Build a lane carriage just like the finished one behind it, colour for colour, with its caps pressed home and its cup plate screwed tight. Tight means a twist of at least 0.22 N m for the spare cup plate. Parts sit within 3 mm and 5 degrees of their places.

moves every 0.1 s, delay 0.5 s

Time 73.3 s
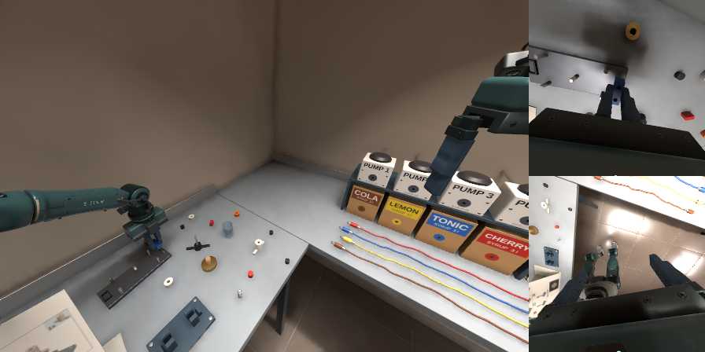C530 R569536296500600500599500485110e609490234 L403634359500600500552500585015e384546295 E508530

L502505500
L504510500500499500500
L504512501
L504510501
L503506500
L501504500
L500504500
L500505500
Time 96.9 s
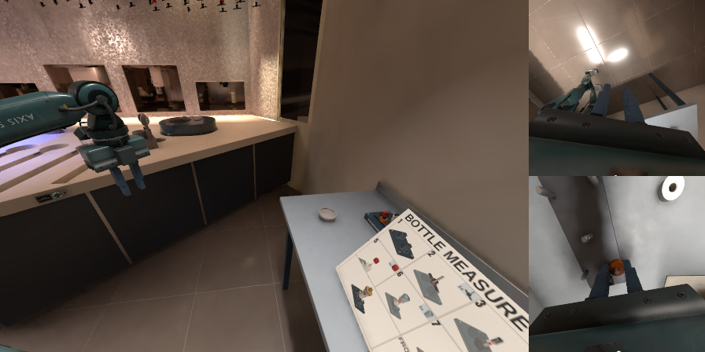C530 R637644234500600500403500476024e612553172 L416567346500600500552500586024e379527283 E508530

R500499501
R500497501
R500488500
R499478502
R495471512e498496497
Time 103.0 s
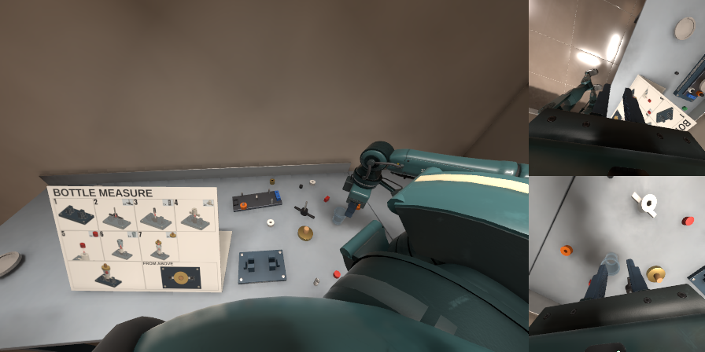C541 R568619342500600500446500416034e618548287 L358563259500600500479500598024e374523188 E465541

R529509528
R534511533e496501512
R535515535e494502517
R533519533e492500521
R525522524e492498520
R516523515e492500518
R508518507500500499500
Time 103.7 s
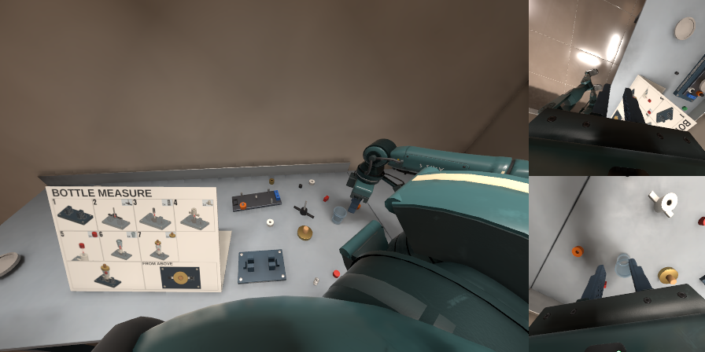C541 R576622350500600500446500416041e617547289 L358563259500600500479500598024e374523188 E465541

R503511503
R500507500
R500503500
R500501500
hold
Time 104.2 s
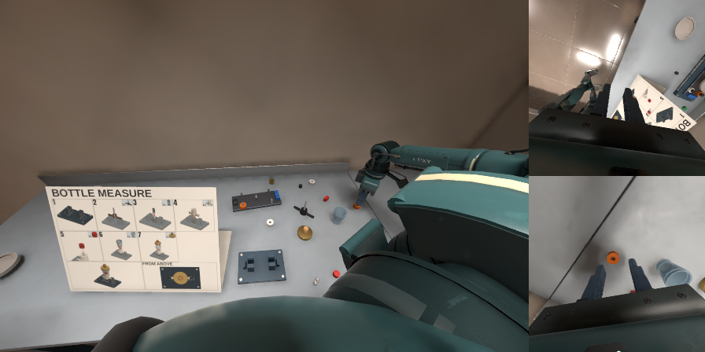C541 R591633365499600500446499416041e613547299 L358563259500600500479500598024e374523188 E465541

hold
hold
hold
R500507500
R500514501
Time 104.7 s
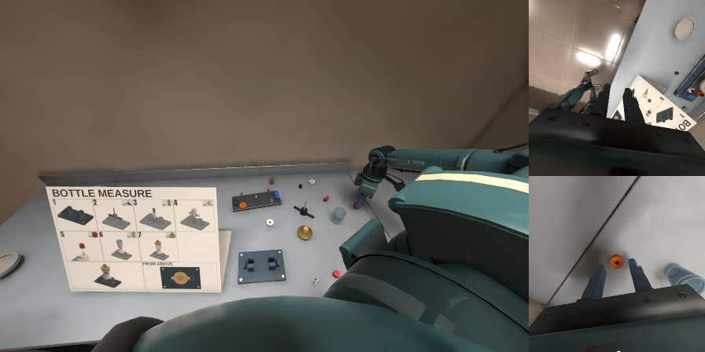C541 R592637365500600500446500416041e612547302 L358563259500600500479500598024e374523188 E465541

R500515501
R500513500e496496509
R500507500e497496506
R500502500
hold
R500500500500500500474
hold
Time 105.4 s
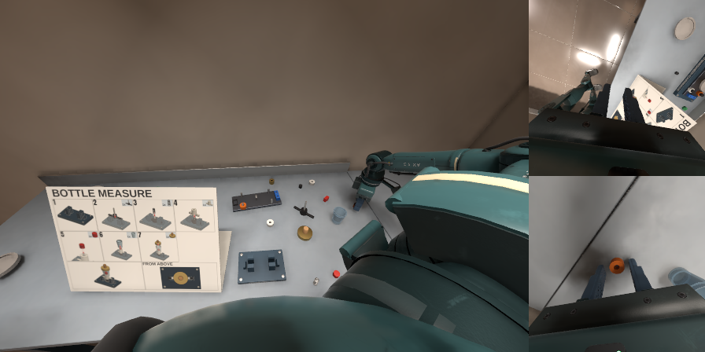C541 R592642366500600500446500416041e611547304 L358563259500600500479500598024e374523188 E465541

hold
hold
hold
hold
hold
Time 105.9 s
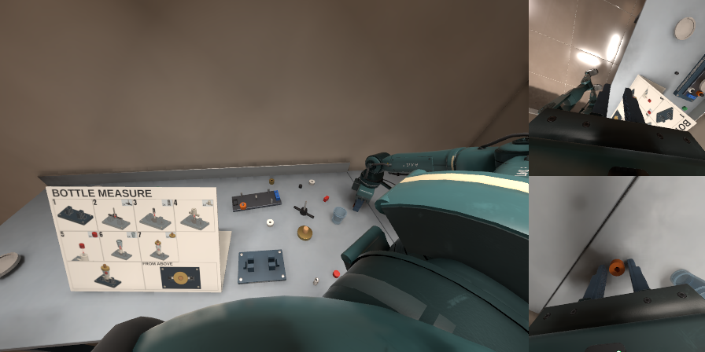C541 R592643366500600500446500416033e610546306 L358563259500600500479500598024e374523188 E465541

hold
R499487500
R496473501500499500500
R483467503500498500500
R469467506500497500500
R458476510500496500500
R451487511500496500500
R447494511500496500500
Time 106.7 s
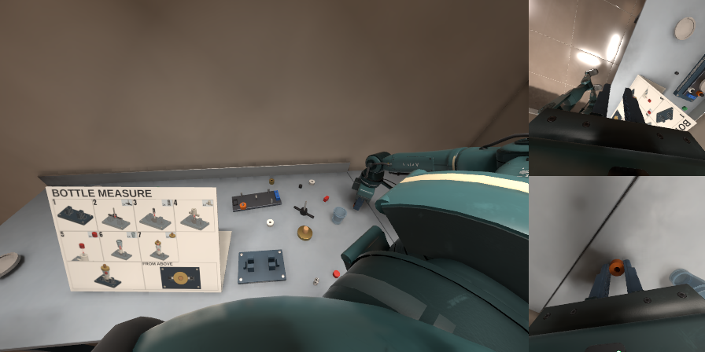C541 R591641366500600500446500416024e610546305 L358563259500600500479500598024e374523188 E465541

R447498511500496501500
R448500511500496501500
R448500512500496500500
R447500512500496500500
R447500511500496500500
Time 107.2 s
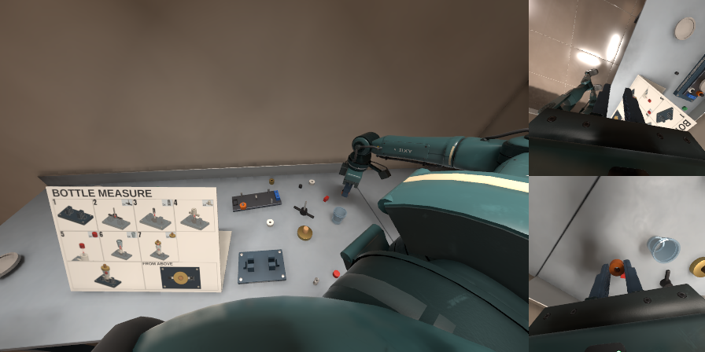C541 R574627369500600500451500413024e609545308 L358563259500600500479500598024e374523188 E465541

R447500511500496500500e463497528
R447500511501496501500e461496525
R447501512501497501500
R450503511500497500500
R457505509500496500500
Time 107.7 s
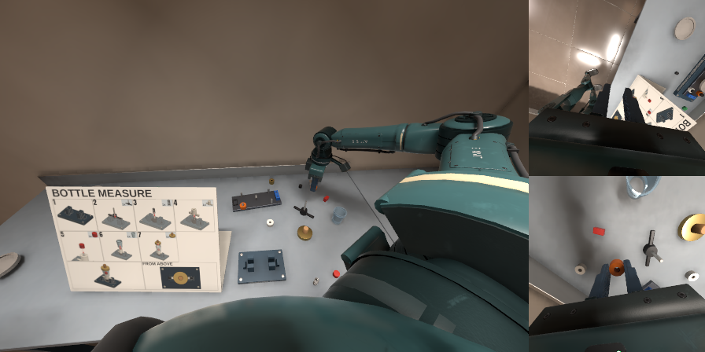C541 R544626376500600500458500409024e594544325 L358563259500600500479500598024e374523188 E465541

R466506507
R479507504501499500500
R490506502
R496505501
R499503501
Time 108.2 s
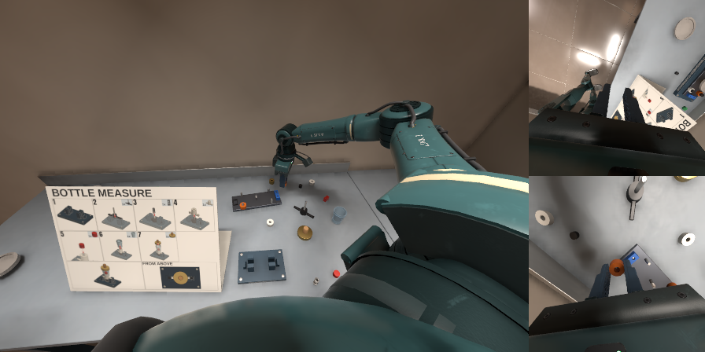C541 R518626381500600500464500407024e571544339 L358563259500600500479500598024e374523188 E465541

hold
hold
hold
hold
hold
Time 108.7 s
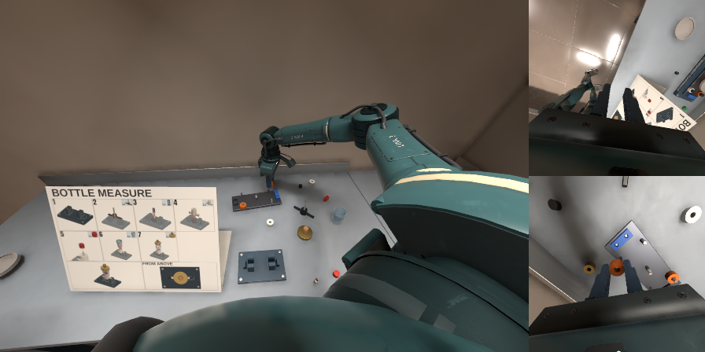C541 R504630384500600500467500406024e561547342 L358563259500600500479500598024e374523188 E465541

R497506497
R495511494
R496509496
R499505499
R500503500
R500504499
R500508500
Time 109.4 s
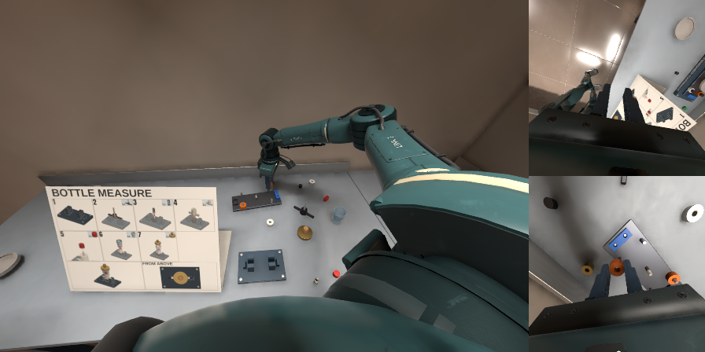C541 R503632383500600500467500406024e560547343 L358563259500600500479500598024e374523188 E465541

R500512500
R500513500
R500511500
R500506500
hold
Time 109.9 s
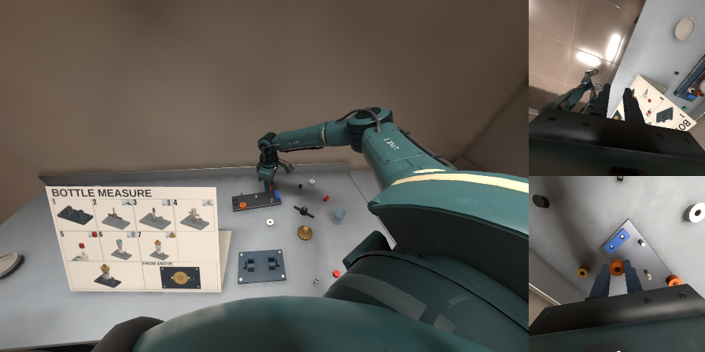C541 R503635382500600500467500406024e559549343 L358563259500600500479500598024e374523188 E465541

hold
R500501500500499500510
hold
R500501500500500500500
hold
R500498500
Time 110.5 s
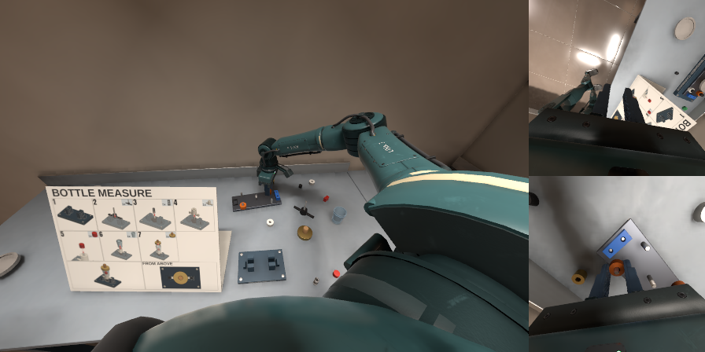C541 R503640382500600500467500406024e557551343 L358563259500600500479500598024e374523188 E465541

R500487499
R500476496500497500500
R500476482500491500500
R500482466499485500507
R500489457499483500500e520489495
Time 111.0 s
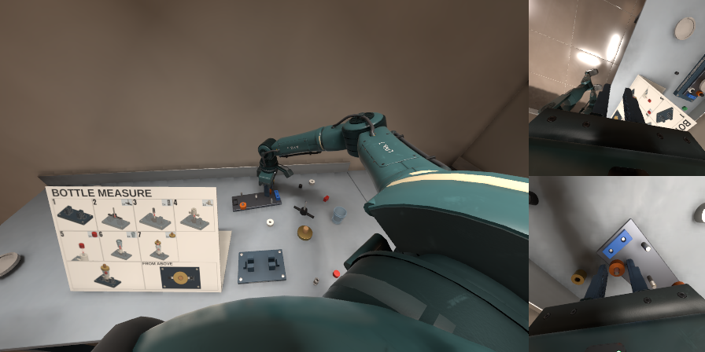C541 R503640382500600500467500406034e557552343 L358563259500600500479500598024e374523188 E465541

R500496454500482500500e517493495
R499502453500482500500e513496496
R500506455499483500500
R500510463499485500500
R500513473499488500500
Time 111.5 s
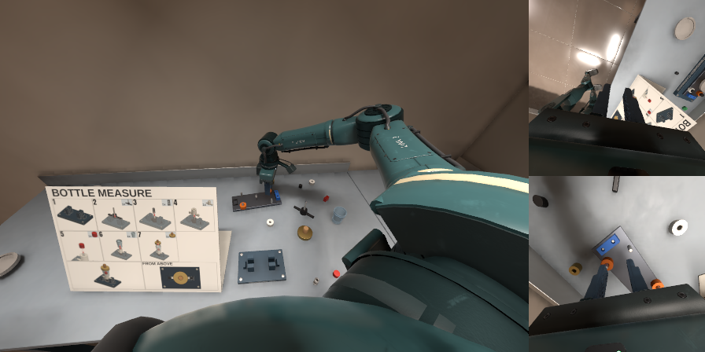C541 R503631374500600500480500402037e564546341 L358563259500600500479500598024e374523188 E465541

R500512485499493500500
R500509494
R500506498
R500503500
R500501500
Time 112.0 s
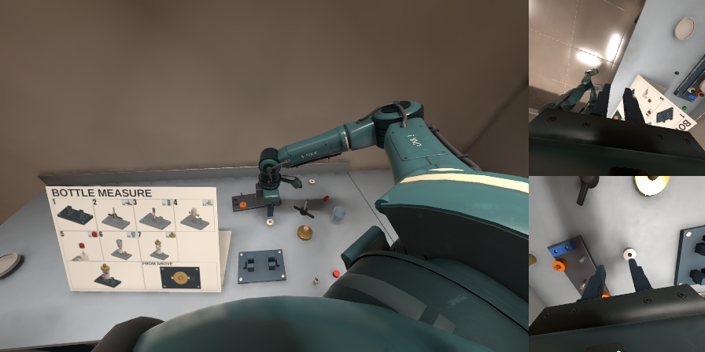C541 R503632350500600500513501401041e571545339 L358563259500600500479500598024e374523188 E465541

hold
R500500500
hold
hold
R502507498
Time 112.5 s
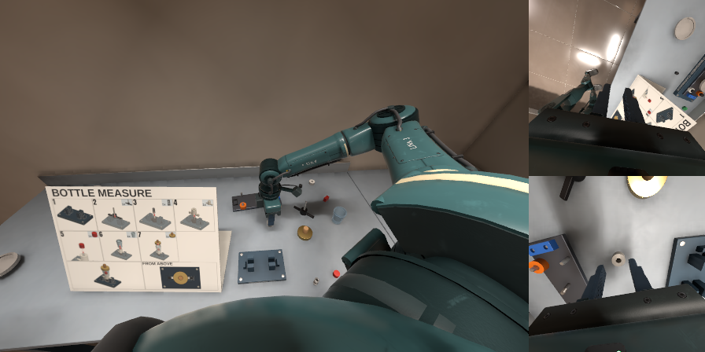C541 R503636346500600500519500402041e570547340 L358563259500600500479500598024e374523188 E465541

R503515496
R502516497
R501513499
R500507500
R500502500
hold
R500500500500500500474
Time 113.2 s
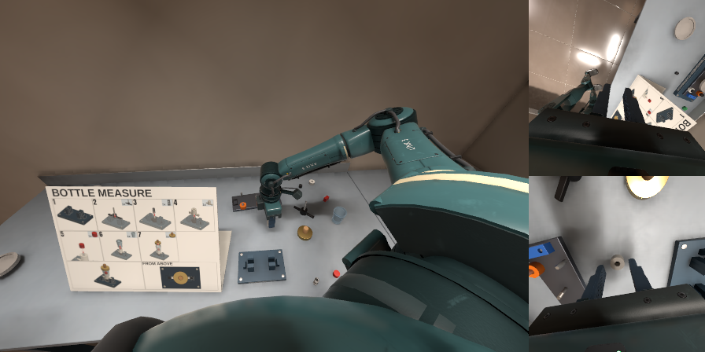C541 R504640345500600500519500402041e569548340 L358563259500600500479500598024e374523188 E465541

R500500500
hold
hold
hold
hold
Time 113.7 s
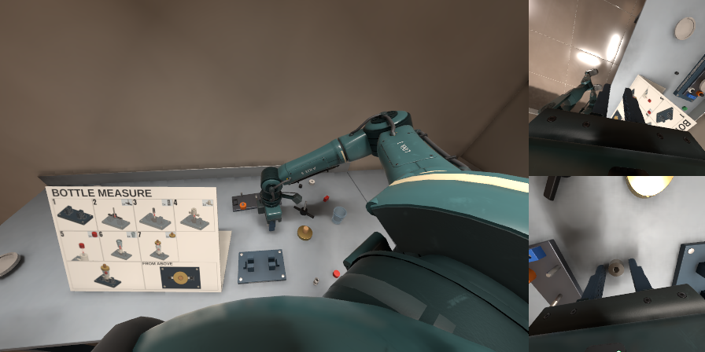C541 R504643345500600500519500402041e569550340 L358563259500600500479500598024e374523188 E465541

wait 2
R499486501
R497472503
R487469514
R476473526e481488507
R467482534e466493510
R464492538e462500509
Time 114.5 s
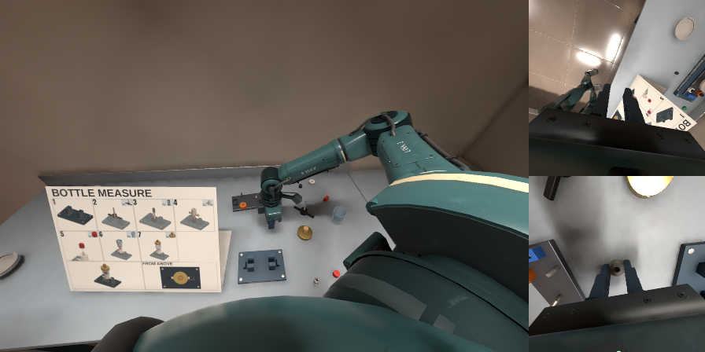C541 R504643345500600500519500402024e569550340 L358563259500600500479500598024e374523188 E465541

R464498540e459505507
R465501539501500500500e456507505
R469503533e460508502
R476505526e467510500
R485505517e478507499
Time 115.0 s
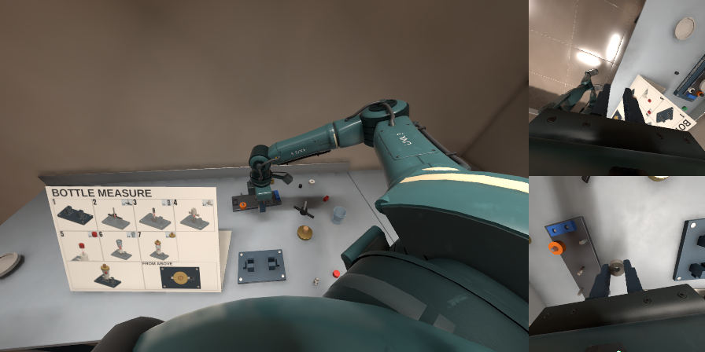C541 R494629355500600499519499402024e562544342 L358563259500600500479500598024e374523188 E465541

R492505510
R497504505
R499503502
hold
hold
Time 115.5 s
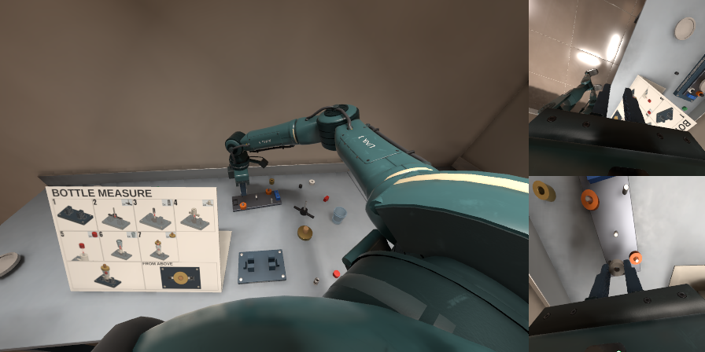C541 R476630374500600499519499402024e540548344 L358563259500600500479500598024e375523188 E465541

hold
hold
hold
R501504500
R501507499
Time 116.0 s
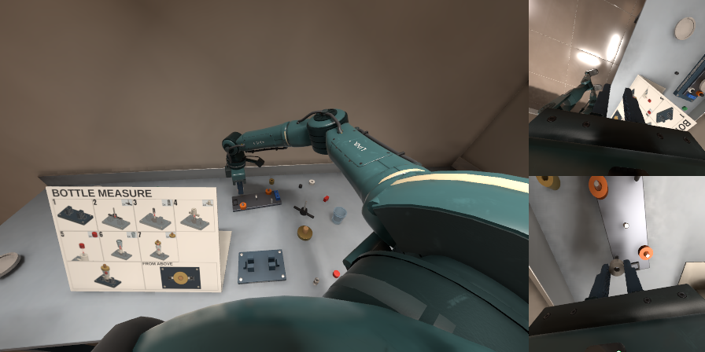C541 R474632377500600500519500402024e536550344 L358563259500600500479500598024e374523188 E465541

R500506499
R500504500
R500504500
R500505500
R500508500
R500511500
R500512500
R500511500
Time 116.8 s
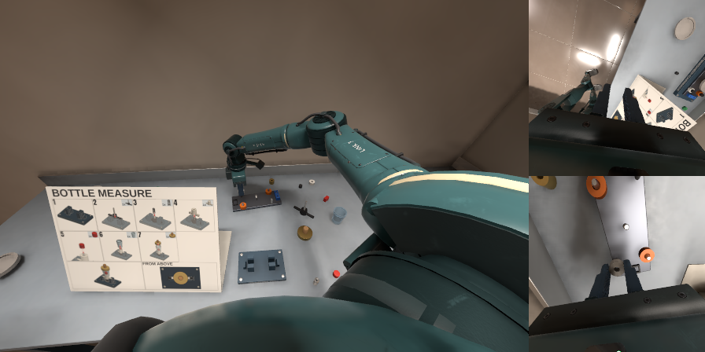C541 R474634377500600500519500402024e536551344 L358563259500600500479500598024e374523188 E465541

R500506500
R500502500
hold
hold
R501502500500500500510
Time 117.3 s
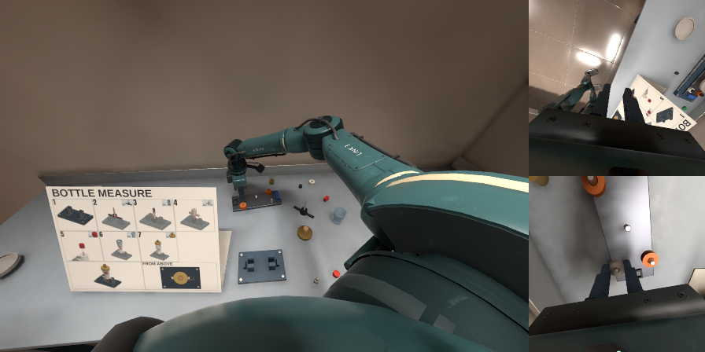C541 R474639377500600500519500402024e535554343 L358563259500600500479500598024e374523188 E465541

hold
R500501500
hold
R500493500
R500483500500499500500
R501477501500495500500
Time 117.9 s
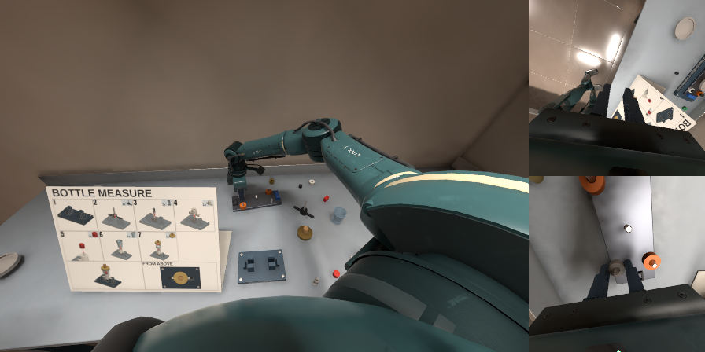C541 R474641377500600500519500402032e535555343 L358563259500600500479500598024e374523188 E465541

R502476502500488500500
R505478504500484500505
R509480507500482500500
R513483509499482500500
R516487511499482499500
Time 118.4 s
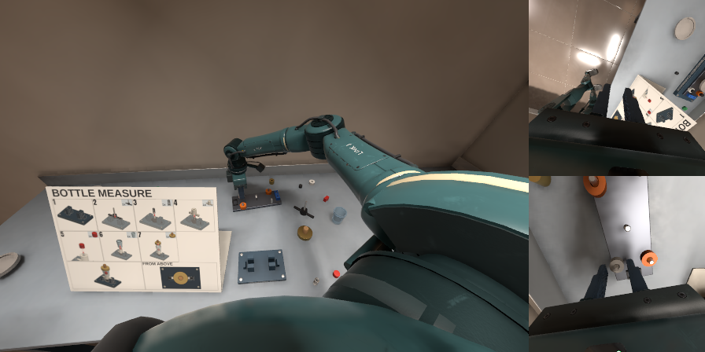C541 R474636377500600500520500402034e536553344 L358563259500600500479500598024e374523188 E465541

R517491512500482499500
R518493513500483500500
R519496514500483500500
R519498514500482500500
R519499513499482500500
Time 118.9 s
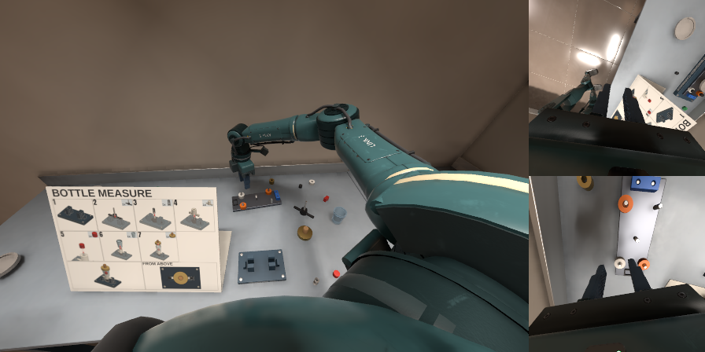C541 R479625380500600500550500413039e541547345 L358563259500600500479500598024e374523188 E465541

R519500513499482500500
R520501514500482499500
R520503514500482499500
R519505513500482500500
R518507513500482500500
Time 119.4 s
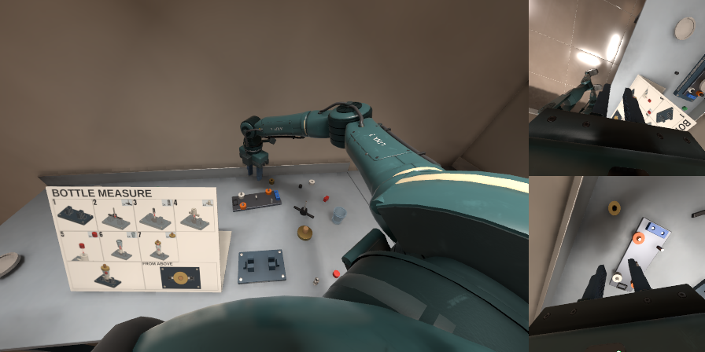C541 R490622388500600500576500436039e547546344 L358563259500600500479500598024e374523188 E465541

R517510512500482500500
R515513511500482500500
R513516509500483500500
R509519507500483500500
R505518504500487499500
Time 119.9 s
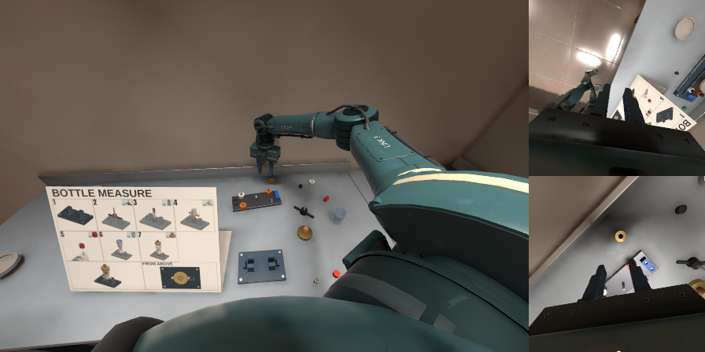C541 R500624395500600500594500466039e551548344 L358563259500600500479500598024e374523188 E465541

R502512502501493500500
R500507500
R501504500500500500500
hold
hold
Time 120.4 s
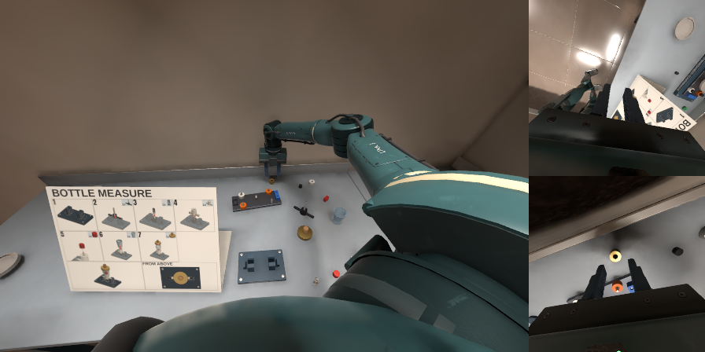C541 R507632400500600499600500498039e551553344 L358563259500600500479500598024e374523188 E465541

R500500500
hold
hold
hold
R498505501500506500500
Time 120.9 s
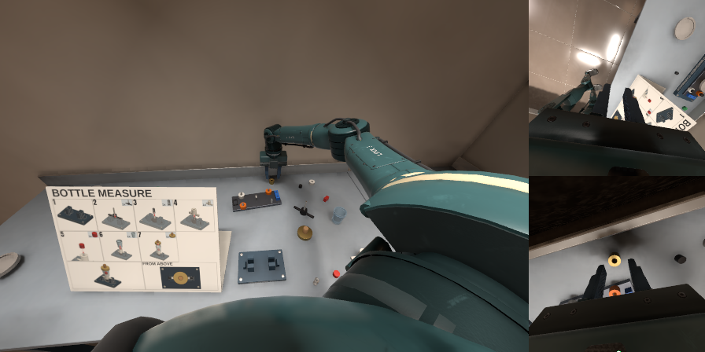C541 R508635401500600500600500502039e550555343 L358563259500600500479500598024e374523188 E465541

R497509502500512500500
R497511502500512500500
R498511502500509500500
R500512501
R500510500
R501506500
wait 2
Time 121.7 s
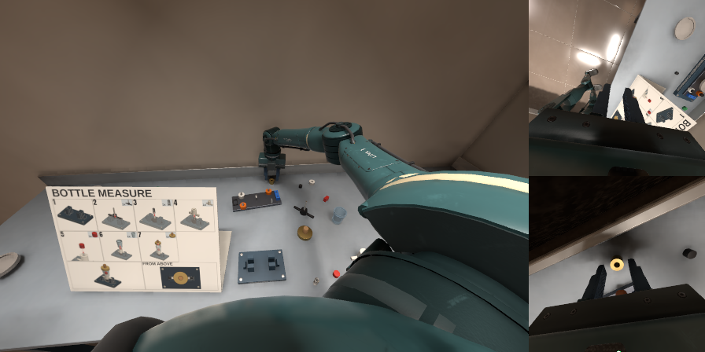C541 R506639401500600500599500487039e547557343 L358563259500600500479500598024e374523188 E465541

R499500500501500500474
hold
hold
R501500500
hold
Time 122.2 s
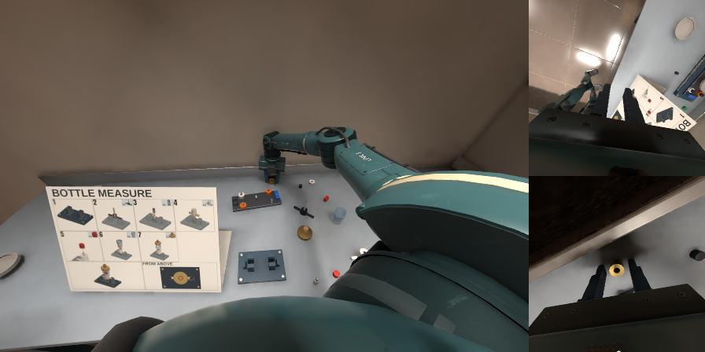C541 R507643402500600500599500485039e544560343 L358563259500600500479500598024e374523188 E465541

hold
hold
hold
R500486500
R499471499
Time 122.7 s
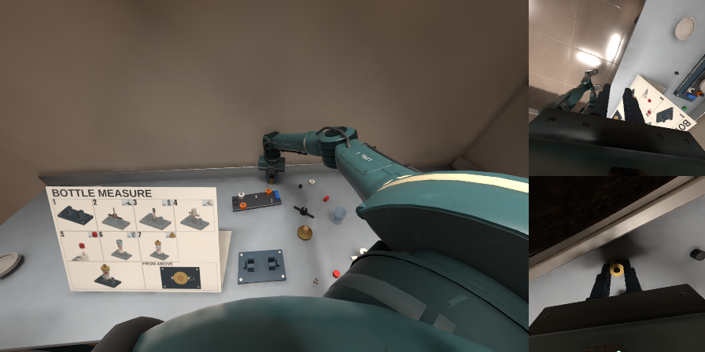C541 R506643401500600500599500485022e545560343 L358563259500600500479500598024e374523188 E465541

R495459493e516472504
R490456484499500500500
R484465471
R478479461
R474493456
R474504456
R479514464
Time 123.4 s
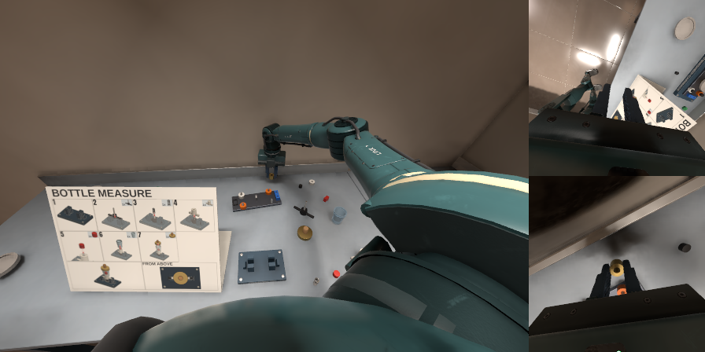C541 R506632400500600501599500485022e550552344 L358563259500600500479500598024e374523188 E465541

R486521475
R493519487
R497512496
R499506499
R500503500
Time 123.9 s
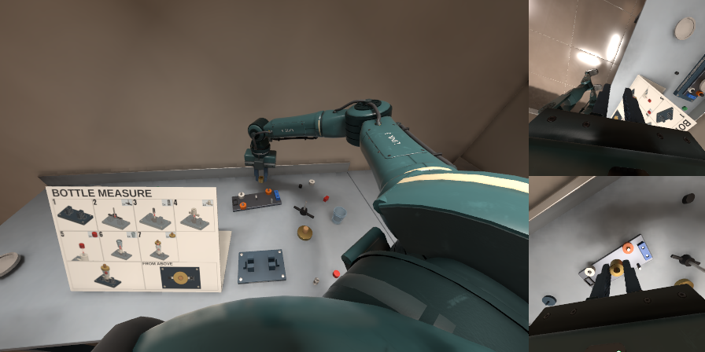C541 R494622380500600500599500485022e556545343 L358563259500600500479500598024e374523188 E465541

R500501500
hold
hold
hold
hold
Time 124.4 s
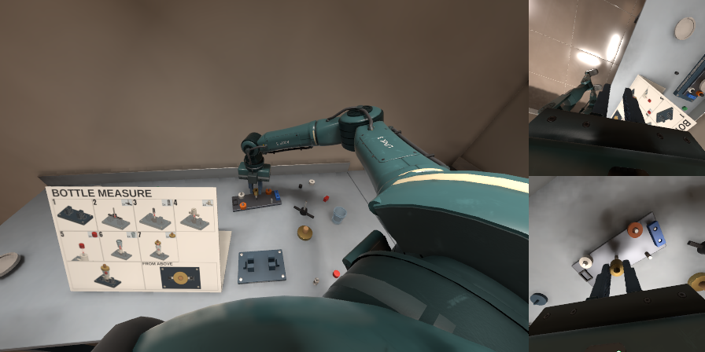C541 R490630372500600500599500485022e554548344 L358563259500600500479500598024e374523188 E465541

R500503501
R500505501
R500505500
R500503500
R500503500
R500505500
R500509500
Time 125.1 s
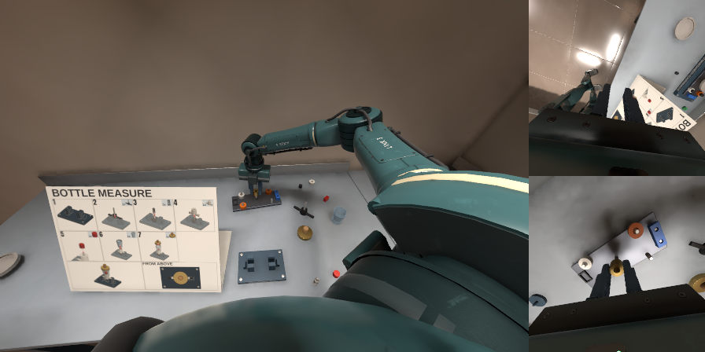C541 R490631373500600500599500485022e554549344 L358563259500600500479500598024e374523188 E465541

R500513500
R500514500
R500513499
R500508500
hold
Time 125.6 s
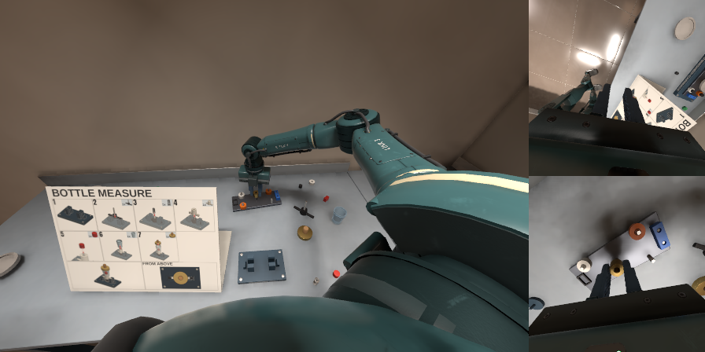C541 R490634373500600500599500485022e553550344 L358563259500600500479500598024e374523188 E465541

hold
hold
R500502500500500500510
hold
hold
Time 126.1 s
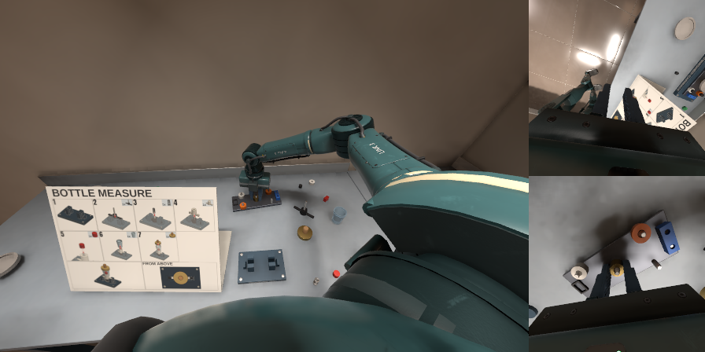C541 R490640373500600500599500485022e552553344 L358563259500600500479500598024e374523188 E465541

hold
R501492500
R502479501500501500500
R513475506500503500500e514483500
R532480513500505500500e526486497
R545487518500507500510
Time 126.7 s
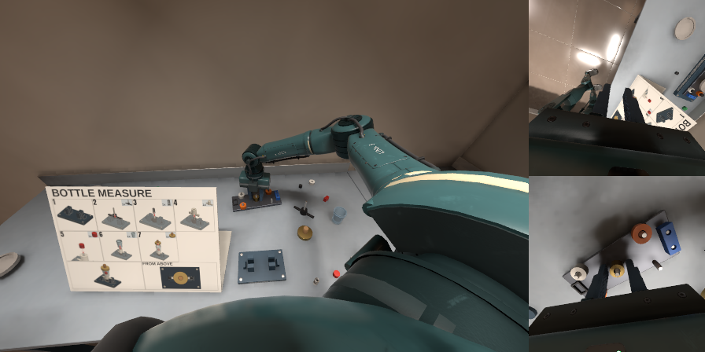C541 R490640373500600500599500485032e551553343 L358563259500600500479500598024e374523188 E465541

R549494520500508500500
R550498521500508500500
R550499521500508500500
R550500520500508500500
R550501520500508499500
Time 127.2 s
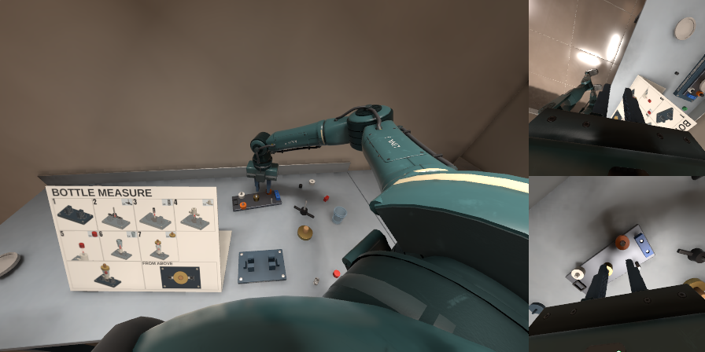C541 R500630377500600500598500479032e559547343 L358563259500600500479500598024e375523188 E465541

R549502521500507499500
R549504521500507500500
R545507518500507500500e506500497
R537510515500506500500e501502499
R524511511500504500500
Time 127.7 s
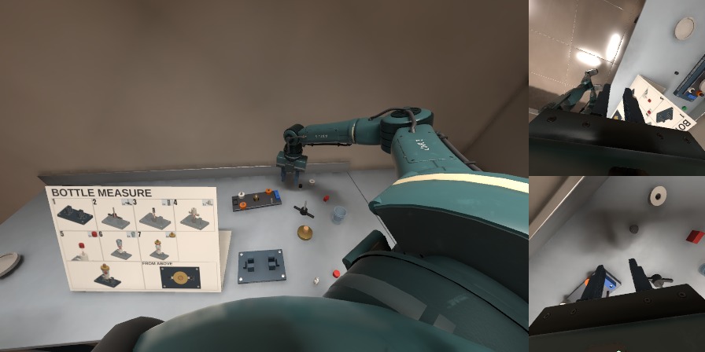C541 R527629388500600500593500464042e575547338 L358563259500600500479500598024e374523188 E465541

R512511505500502499500
R504507502
R502504501
R500502500
hold
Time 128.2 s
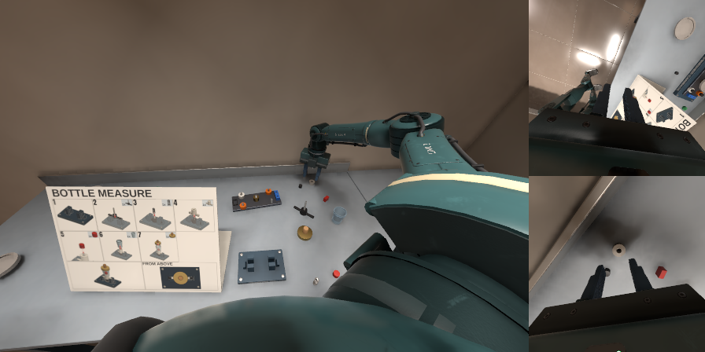C541 R551634398500600500588500453042e580549335 L358563259500600500479500598024e374523188 E465541

hold
hold
hold
hold
R500504502500506500500
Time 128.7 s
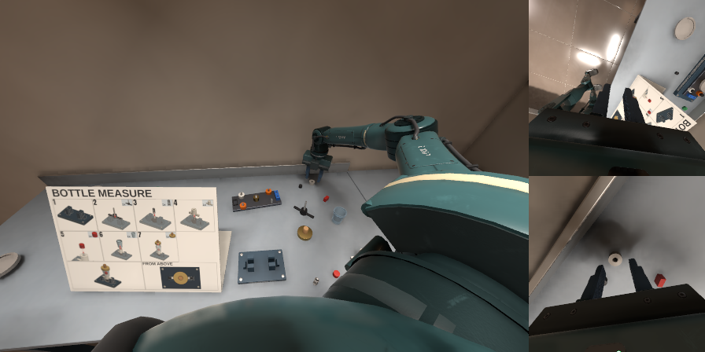C541 R553637399500600500588500452042e578550335 L358563259500600500479500598024e374523188 E465541

R501508504500512500500
R501511504500512500500
R501511502501509500500
R500510501501505500500
R500510500
R500506500
R500502500
